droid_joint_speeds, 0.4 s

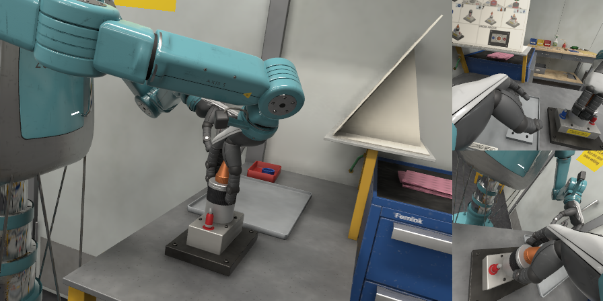R joints 83 8 -85 41 117 -88 -98, 518 -58 116, 0 0 -100, -62 79 0, 48, tips 15 14 125, 24 77 126, 7 77 126. L joints 26 40 -38 129 18 -65 95, 474 106 152, 26 -68 -69, -93 -36 0, 33, tips 15 -14 125, 15 -79 126, 6 -43 74. Torso joints 365. Base. Camera 662 -709 347, -21 95 -23, 96 25 14

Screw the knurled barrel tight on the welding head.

[-0.02, 0.28, -0.07, 0.49, 0.04, 0.43, 0.57, 0.71, 0.011, 0.119, -0.043, -0.004, -0.057, -0.016, -0.003, -0.056, -0.023, -0.01, 0.00, 0.00, -0.01, -0.01, 0.01, 0.00, 0.66, 0.000, 0.000, 0.000, 0.000, 0.000, 0.000, 0.000, 0.000, 0.000, 0.004, 0.000, 0.000, 0.000]
